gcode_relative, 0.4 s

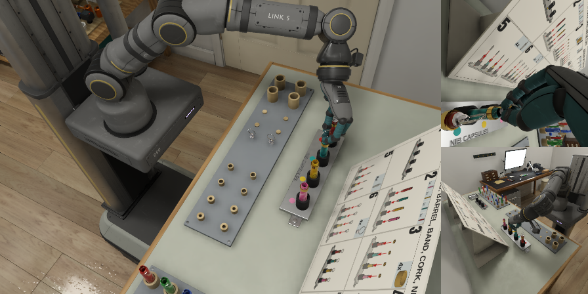R 586 88 961, -18 -30 -94, 73 -68 8, 0, tips 12 34 104, 19 45 105, 5 46 105. Base. Camera 731 -416 1636, -39 45 -80, 84 53 -12

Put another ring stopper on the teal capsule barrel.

G91 G1 X-0.2 Y0.3 Z4.5 A0.1 B0.0 C-1.6 S0.3
